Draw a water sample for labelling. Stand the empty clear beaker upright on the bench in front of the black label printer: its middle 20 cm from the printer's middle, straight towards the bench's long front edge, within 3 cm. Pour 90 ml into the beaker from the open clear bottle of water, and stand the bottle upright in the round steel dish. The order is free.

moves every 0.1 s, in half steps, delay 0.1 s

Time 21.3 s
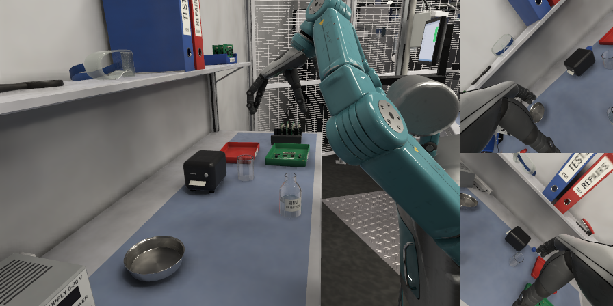C518 R562520519500600500404500528096t515488623i521606624m504606625e622532529 L526531424500600500596500472096t515512623i521394624m504394625e551531363

hold
R502494499 L502492499
R506478498e505480496 L506478498e509480501
R508460497501500502500e508462493 L508460497501500502500e513464501
R508446497e504452488 L508446499e517456506
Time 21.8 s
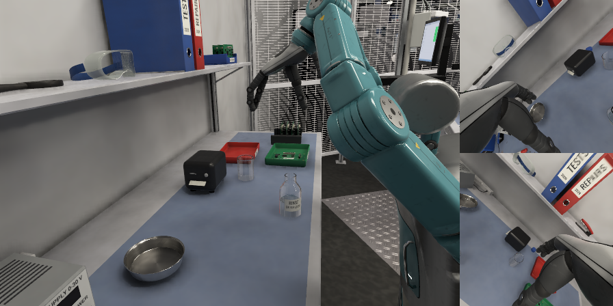C518 R563516519500600500404500528096t515488623i521606624m504606625e623527527 L527526424500600500596500472096t515512623i521394624m504394625e553527363

R502448499e499454485 L503448501e515460512
R494456502e498456488 L494456502e512462510
R494462502e499460492 L494462500e509466507
R496470501500500500500e499468498 L496472501500500500500e505470502
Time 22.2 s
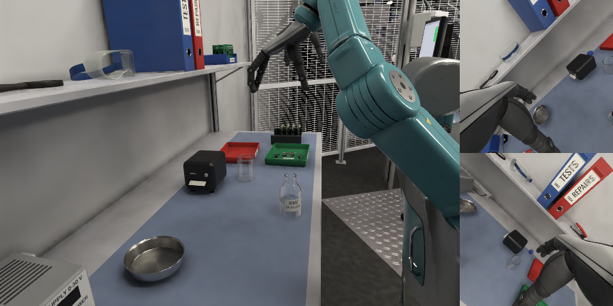C518 R563507519499600500404499528096t515488623i521606624m504606625e623520525 L526517424500600500596501472096t515512623i521394624m504394625e555520365

R494488502e500482504 L494490502e497484499
R492500503e500494504 Le495496498
hold
L500498500
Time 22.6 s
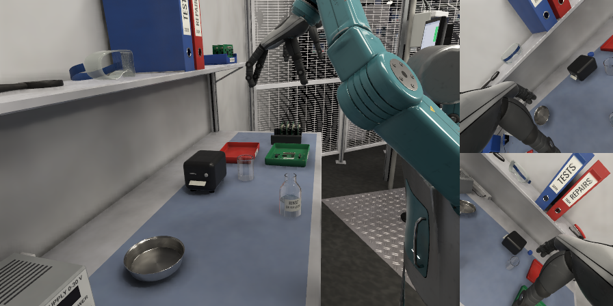C518 R562505519500600500404500528096t515488623i521606624m504606625e623516525 L525515424500600500596500472096t515512623i521394624m504394625e555517365

R504498499500500500500 L502496499500500500500
hold
R496506501t500504501i500495501m500495500
R487520505500504500500
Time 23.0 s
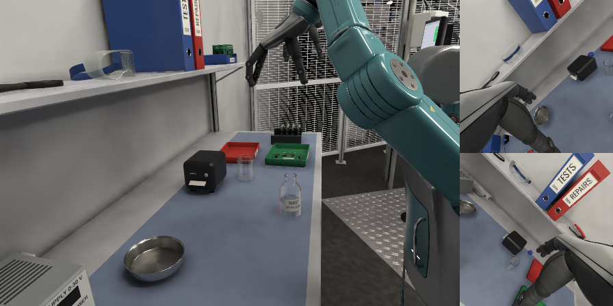C518 R562505519500600500404500528096t515489623i521604625m504605625e623516526 L526515424500600500596500472096t515512623i521394624m504394625e556516365

R476538509500506500500t500504501
R463558516500510500500m500498500
R452574520500512500500
R444582523500514500500
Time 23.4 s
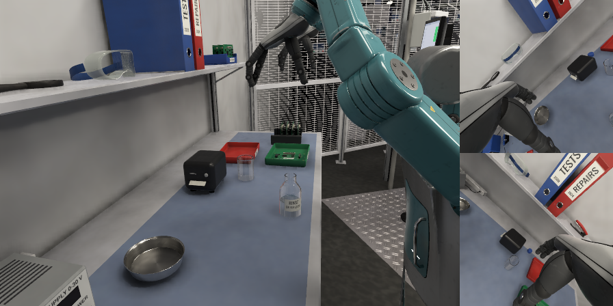C518 R556514521500600500406500533093t515493624i521601625m504601625e622520529 L526515424500600500596500472096t515512623i521394624m504394625e556516365

R442586521500514500500
R440586522500514500500
R441586524500514500500
R441586524500514500500
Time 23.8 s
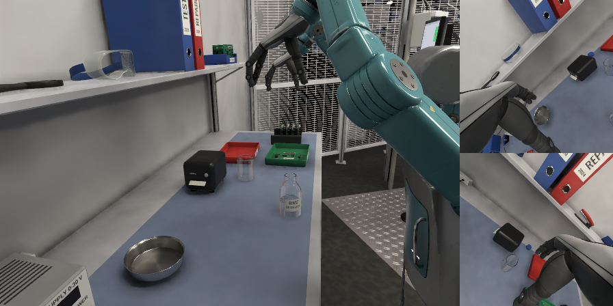C518 R542534527500600500410500544093t515493624i521601625m504601625e618531535 L526514424500600500596500472096t515512623i521394624m504394625e556516365

R443586523500516500500
R443586523500516500500
R440586522500514500500e479524501
R440586522501514502500e474524499
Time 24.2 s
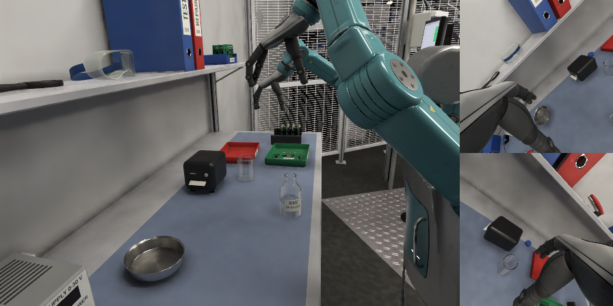C518 R530552532501600500416501554093t515493624i521601625m504601625e613538536 L526514424500600500596500472096t515512623i521394624m504394625e556516365

R440584522501514502500
R441586524500514500500
R443588523500514500500
R446590520501514502500
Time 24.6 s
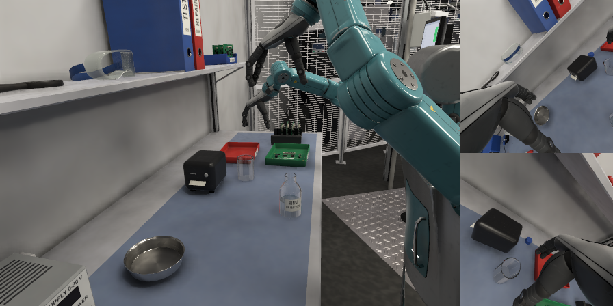C518 R518571537502600500422501562093t515493624i521601625m504601625e605544535 L526515424500600500596500472096t515512623i521394624m504394625e555516365

R455584517501512502500
R464576513501510502500
R476564509
R489548504
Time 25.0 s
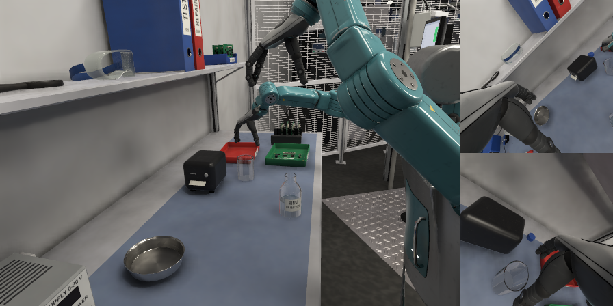C518 R510587540501600500426501567093t515493624i521601625m504601625e599551533 L526515424500600500596500472096t515512623i521394624m504394625e555516365

R497532503
R501514502500502500500
R500504500
hold
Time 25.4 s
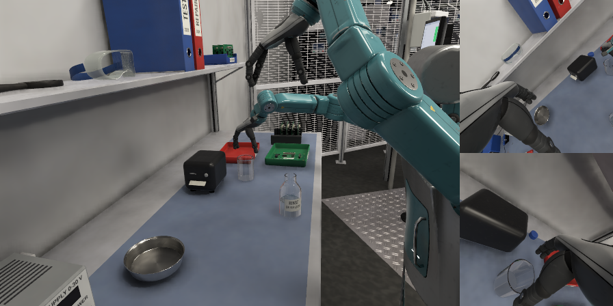C518 R509591540501600500427501568093t515493624i521601625m504601625e599553533 L526514424500600500596500472096t515512623i521394624m504394625e556516365

hold
R500518500
R499538498
R499556498
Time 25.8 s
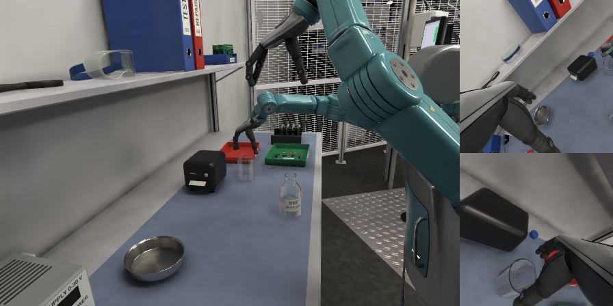C518 R509595540501600500427501568093t515493624i521601625m504601625e599554534 L526514424500600500596500472096t515512623i521394624m504394625e555516365

R499560498
R501552497
R501538497
R500522500
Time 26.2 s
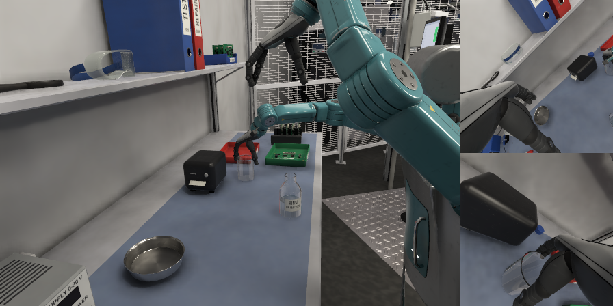C518 R509606539501600500427501568093t515493624i521601625m504601625e600559535 L526515424500600500596500472096t515512623i521394624m504394625e555516365

hold
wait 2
Rt500505500i500495500m500495500
hold
Rt500504500i500495500m500495500
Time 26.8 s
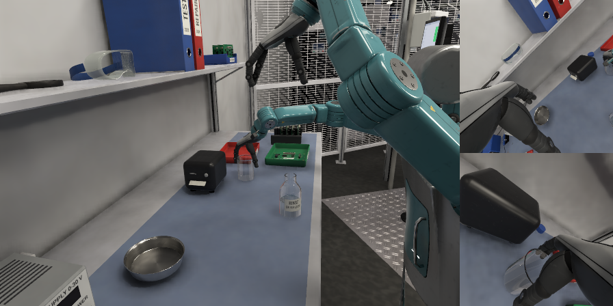C518 R509607540501600500427501568087t515496625i521597625m504598625e600559535 L526514424500600500596500472096t515512623i521394624m504394625e556516365

Rt500504500i500495500m500495500
Rt500504500i500495500m500495500
Rt500504500i500495500m500495500
Rt500504500i500495500m500495500
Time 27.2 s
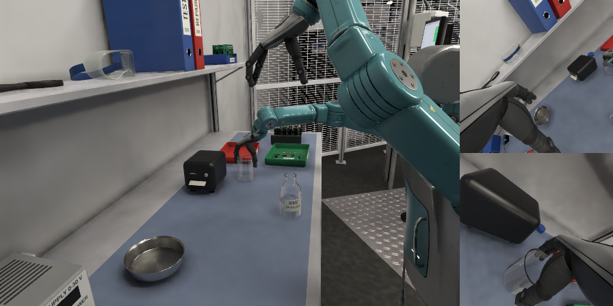C518 R509607540501600500427501568075t515501625i521591625m504592625e600559535 L526514424500600500596500472096t515512623i521394624m504394625e555516365

Rt500504500i500495500m500495500
Rt500504500i500495500m500495500
Rt500504500i500495500m500495500
Rt500502500i500498500m500499500
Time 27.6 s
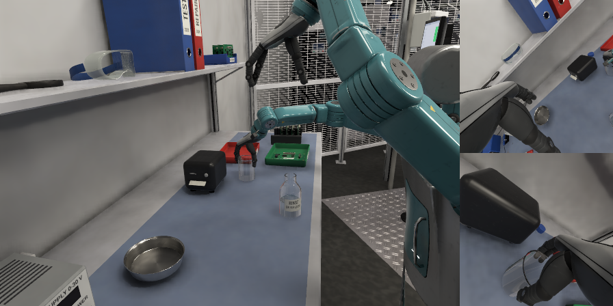C518 R509607540501600500427501568067t515504624i521585625m504586625e600559535 L526514424500600500596500472096t515512623i521394624m504394625e555516365

Rt500510500i500495500m500498500
Rt500518500i500490500m500496500
Rt501520499i500489499m500494499
Rt501520499i500487499m500492499
Rt501519499
Ri499487499
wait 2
R500492500
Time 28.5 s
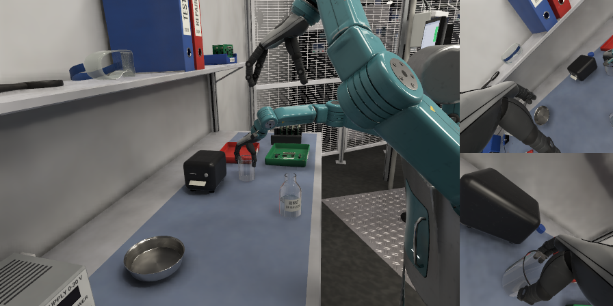C518 R509607540501600500427501568064t515506625i521585625m504586625e600559535 L526514424500600500596500472096t515512623i521394624m504394625e556516365

R500482500
R500470500
R499466498
R499466498
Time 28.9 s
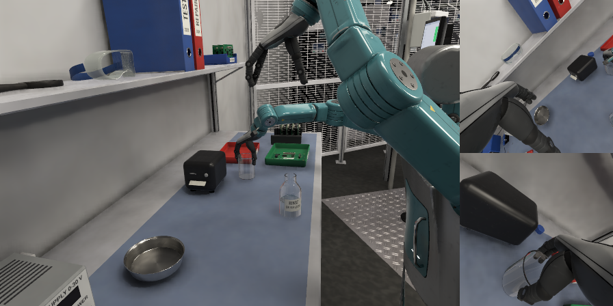C518 R509602540501600500427501568064t515506625i521584625m504586625e600557535 L526514424500600500596500472096t515512623i521394624m504394625e556516365

R500472500
R500482500
hold
Rt501519498i500490499m500490498
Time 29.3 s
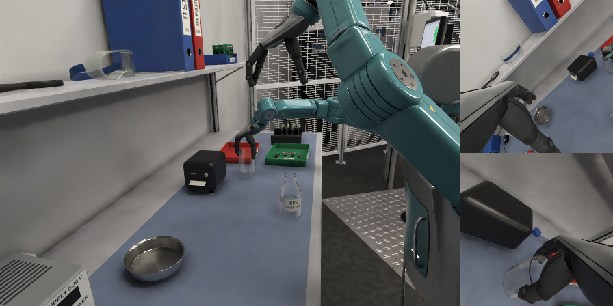C518 R509598540501600500427500568060t515508625i521581625m504586625e599556534 L526514424500600500596500472096t515512623i521394624m504394625e556516365

hold
hold
R502494493500506500500
R503488486500512500500
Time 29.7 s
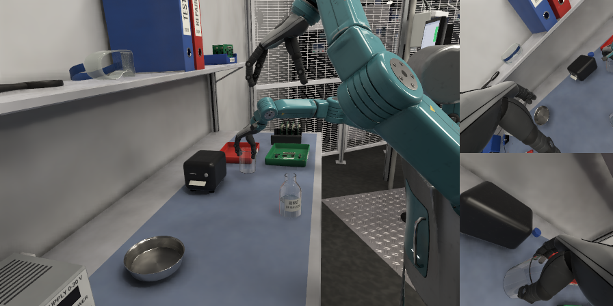C518 R509598539501600500427501569060t516508625i521581625m504585625e599555534 L526514424500600500596500472096t515512623i521394624m504394625e556516365

R504486477500520500500
R506490470500528500500
R506494464500534500500
R507496461500536500500
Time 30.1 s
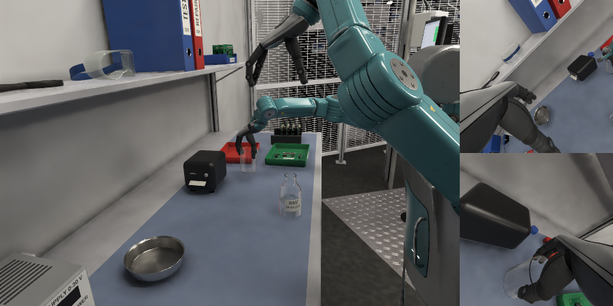C518 R510596535501600500437501578060t516508625i521581625m504585625e597554532 L526514424500600500596500472096t515512623i521394624m504394625e556516365

R509498460502538499500
R509500460502538499500
R506500459500536500500
R507500461500536500500t499519498m501491499
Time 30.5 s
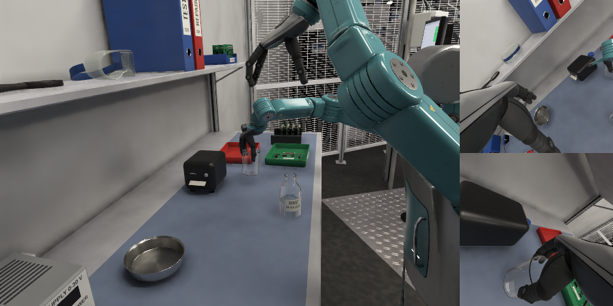C518 R512595526500600500463500593060t516508625i521581625m504585625e590552525 L526514424500600500596500472096t515512623i521394624m504394625e556516365

R509500460499536498500
R509500460499536498500e473490461
R507500466500532500500e473486461
R505502468502530499500e479482461
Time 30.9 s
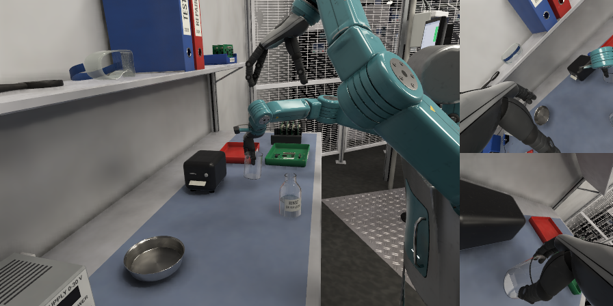C518 R513595519500600500486500599060t515508625i521581625m504586625e585551519 L526515424500600500596500472096t515512623i521394624m504394625e556516365

R505516473500526500500e482492468
R504530477500520500500e485500476
R504540488499512498500e489510487
R502540493499506498500e493514494
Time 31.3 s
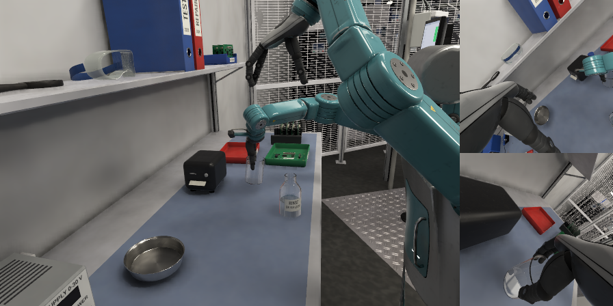C518 R514600512500600500506500600060t515508625i521581625m504586625e581550512 L526515424500600500596500472096t515512623i521394624m504394625e555516365

R501536497500502500500
R500526500 L500500500
R501514502
hold
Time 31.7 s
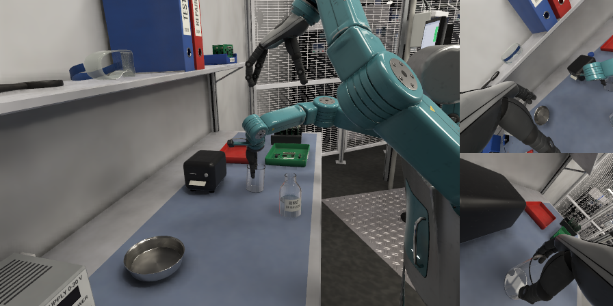C518 R514606512500600500507500600060t515508624i521581625m504586625e581552512 L526515424500600500596500472096t515512623i521394624m504394625e555516365

hold
Rt501515499i499493499m500493499
Rt500505500i500498500m500498500
Rt500499500i500501500m500501500
Rt500499500i500501500m500501500
Rt500499500i500502500m500502500
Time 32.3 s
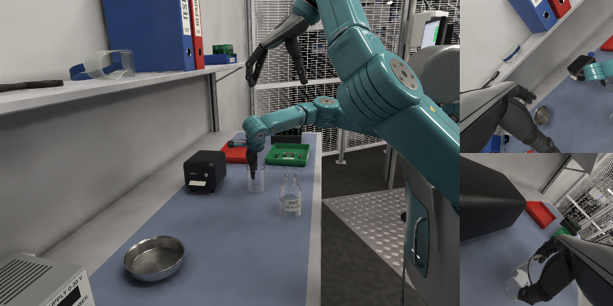C518 R514607512501600500507500600064t515506624i521582625m504587625e581553512 L526515424500600500596500472096t515512623i521394624m504394625e555516365

Rt500498500i500503500m500503500
Rt500495500i500507500m500506500
Rt500491500i500512500m500509500
Rt500494500m500506500
hold
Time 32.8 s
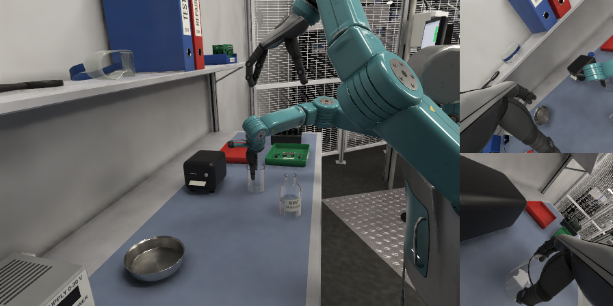C518 R514607512501600500507500600079t515499624i521592625m504595625e581553512 L526515424500600500596500472096t515512623i521394624m504394625e555516365

hold
hold
R500486500 L501516504506500498500t500499500i500501500e494506483
R500470500 L505534507513500495500t500493502i500505501m500503500e485514465
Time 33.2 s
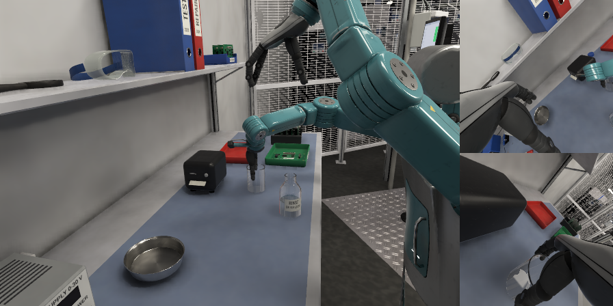C518 R514606512500600500507500600083t515498624i521595625m504596625e581552512 L526516425500600501596500472096t515512623i521395624m504394625e555517364

R499450498e505466492 L505558509521500492500t500499500i500501500m500502500e472534446
R503438503e510456492 L506574511527500492500t500499500i500501500m500503500e463550439
R515430522500492500500e525452514 L507588512533500490500t500501500
R527432545500484500500e541458542 L509592514534502489500
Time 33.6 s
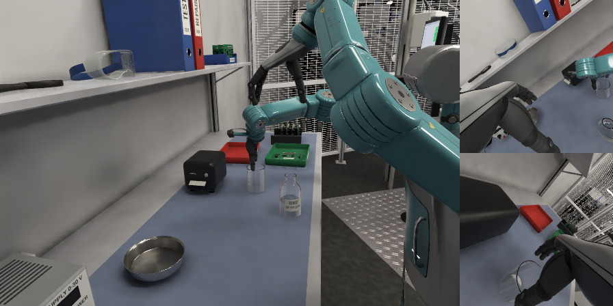C518 R516594514500600500505500600083t515498624i521595625m504596625e583544512 L527530428505598520596500472096t515509624i521398625m504397625e548526352

R543448570500478500500 L509594514536502489500
R553468587500472500500 L509592514536500487500
R561480595499468498500 L509592512536500487500
R561482595499468498500 L509594514536502489500
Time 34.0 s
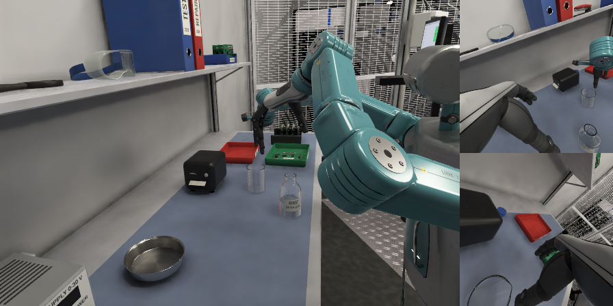C518 R526585530500600500486500599083t515498624i521595625m504596625e599540528 L530550431513589544596500472096t515509624i521398625m504397625e541544340

R555482586500472500500 L507596512536502489500
R547484576500474500500 L507596512536500489500e504588447
R537488561500480500500 L509596514534500489500
R527492543500486500500 L510596516534502489500
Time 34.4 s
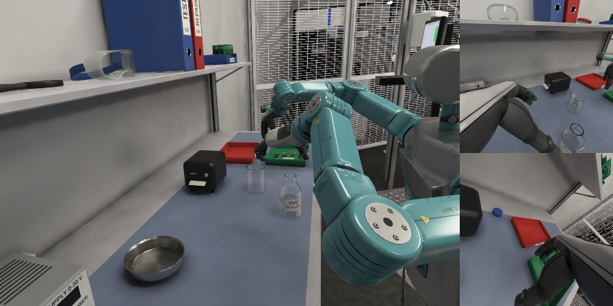C518 R537582546500600500467500595083t515498624i521595625m504596625e616542540 L532569435520573565596500471096t515509624i521398625m504397625e541564329

R514496520 L509600518534502489500
L510600522534500489500
R500500500 L513588525527500492500
L513572529519500493500
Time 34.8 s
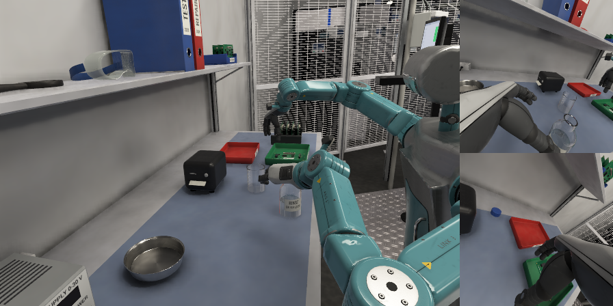C518 R538582549500600500465500594083t515498624i521595625m504596625e619543541 L534588440525555580595500470096t515509624i521398625m504397625e546584324

L511550530511500496500e506544515
L506532523
R500500500 L503516514
hold
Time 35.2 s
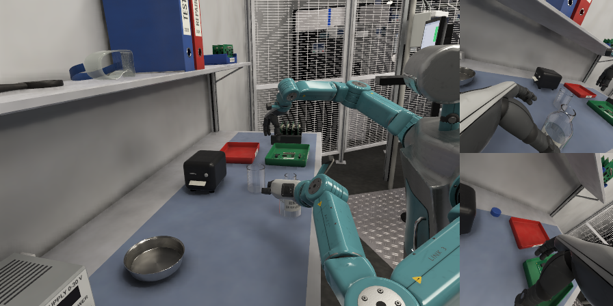C518 R538582549500600500465500594083t515498624i521595625m504596625e618543541 L536596445526550583595500470096t515509624i521398625m504397625e546590327

hold
hold
L504506511
L508514527
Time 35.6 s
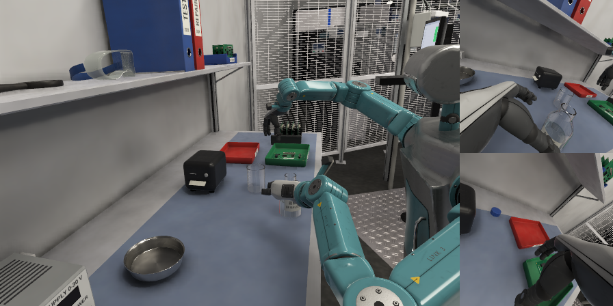C518 R538582549500600500465500594083t515498624i521595625m504596625e618543541 L536596446526550583595500470096t515509624i521398625m504397625e546591328

L514526544
L518534555
L520536559
L518534560
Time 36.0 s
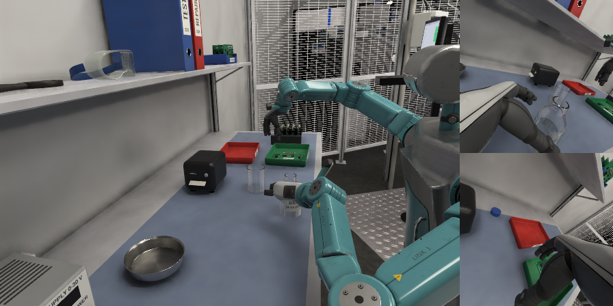C518 R538582549500600500465500594083t515498624i521595625m504596625e618543541 L540603457526550582595499470096t515509624i521398625m504397625e545598339

L515530552e500526551
L513526542e501520542
L510520533e501516532
L506516523
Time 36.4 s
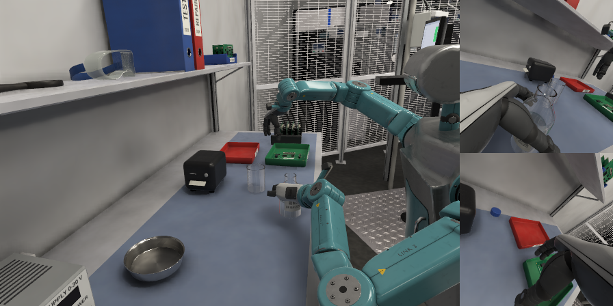C518 R538582549500600500465500594083t515498624i521595625m504596625e618543541 L542608466526550582595500470096t515509624i521398625m504397625e545603349

L504508511
L501502504
hold
hold
hold
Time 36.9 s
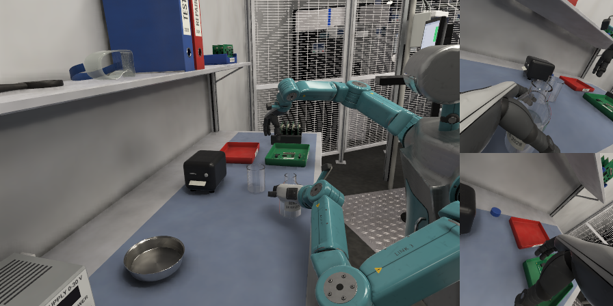C518 R538582549500600500465500594083t515498624i521595625m504596625e618543541 L543609468526550583595500470096t515509624i521398625m504397625e545604350

Lt500495500i500507500m500505500
hold
Lt500495500i500506500m500505500
Lt500495500i500507500m500505500
Lt500495500i500507500m500505500
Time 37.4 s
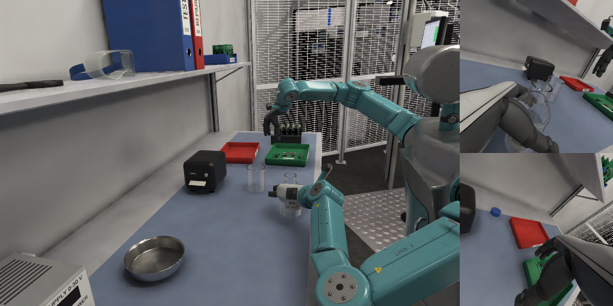C518 R538582549500600500465500594083t515498624i521595625m504596625e618543541 L543609468526550583595500470084t515503624i521405625m504403625e545604350

Lt500495500i500507500m500505500
Lt500495500i500507500m500505500
Lt500495500i500507500m500505500
Lt500495500i500506500m500505500
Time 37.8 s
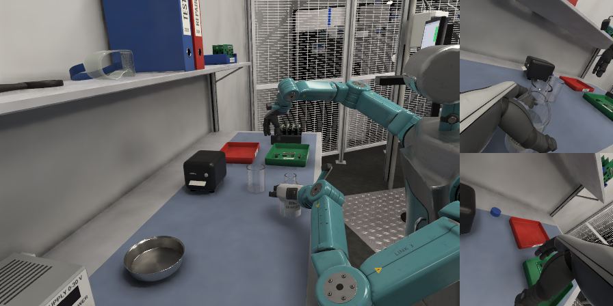C518 R538582549500600500465500594083t515498624i521595625m504596625e618543541 L543609468526550583595500470070t515497624i521415625m504409625e545604350

Lt500495500i500506500m500505500
Lt500495500i500500501m500505500
Lt500495500m500505500
Lt500495500i500498500m500505500
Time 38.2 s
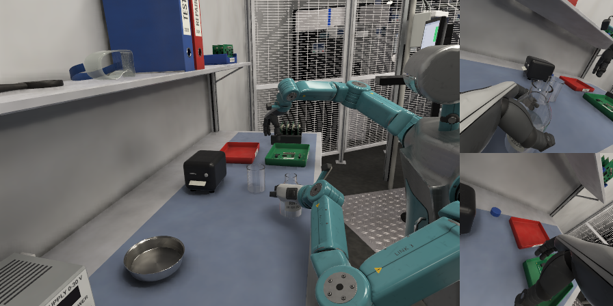C518 R538582549500600500465500594083t515498624i521595625m504596625e618543541 L543609468526550583595500470060t515492624i521420625m504415625e545604350

Lt500495500m500505500
Li500502500m500501500
Lt501485498i500510499m500505499
Lt501474496i500517498m500509498
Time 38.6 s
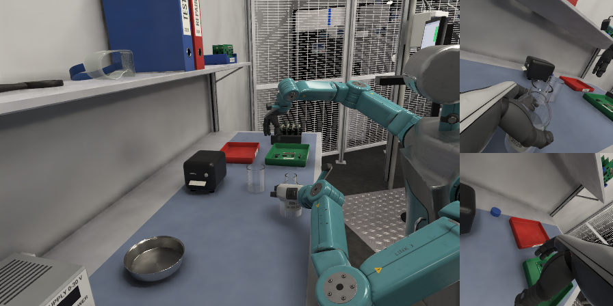C518 R538582549500600500465500594083t515498624i521595625m504596625e618543541 L543609468526550583595500470054t515488624i521419625m504417625e545604350

Lt502472494i499517497m500511497
Lt502471493i499518497m500515497
L500498500
L500490500t502472494
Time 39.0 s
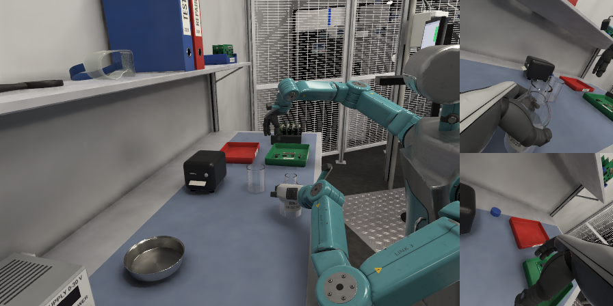C518 R538582549500600500465500594083t515498624i521595625m504596625e618543541 L543609468526550583595500470047t516483623i521424624m504419625e545604350

L500482500
L500470500
L500466500
L499464498
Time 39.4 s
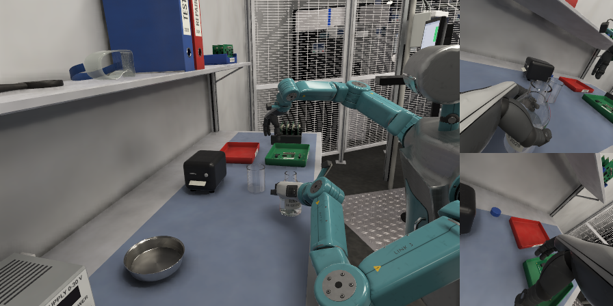C518 R538582549500600500465500594083t515498624i521595625m504596625e618543541 L543605468526550583595500470047t515484624i521424624m504419625e544602351

L501468497
L502480499
hold
L500498500
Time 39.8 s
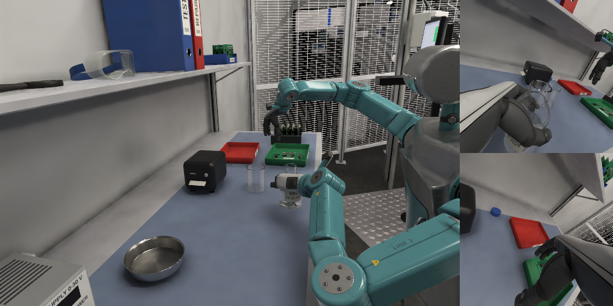C518 R538582549500600500465500594083t515498624i521595625m504596625e618543541 L543601467526550583595500470047t515484624i521424624m504419625e543600352

hold
hold
L490488508498498505500
L478480517493496511500e486472520
